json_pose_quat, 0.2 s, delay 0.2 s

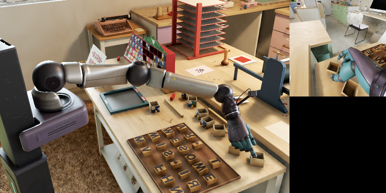R 563 -544 64, 31 -49 -82, -85 -53 0, 38, tips 15 10 124, 15 83 125, 7 44 74, -10 40 66, -21 39 60. Base. Camera -316 -928 788, 58 65 -49, 74 -67 -3
{"arm": {"position": [0.563, -0.544, 0.064], "rotation": [0.146, 0.834, -0.461, 0.267], "gripper": 0.038, "thumb": [0.015, 0.010, 0.124], "index": [0.015, 0.083, 0.125], "middle": [0.007, 0.044, 0.074], "ring": [-0.010, 0.040, 0.066], "little": [-0.021, 0.039, 0.060]}, "base": [0.000, 0.000, 0.000]}

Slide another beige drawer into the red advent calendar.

{"arm": {"position": [0.561, -0.545, 0.036], "rotation": [0.144, 0.833, -0.465, 0.265], "ring": [-0.010, 0.040, 0.065], "little": [-0.021, 0.039, 0.059]}}
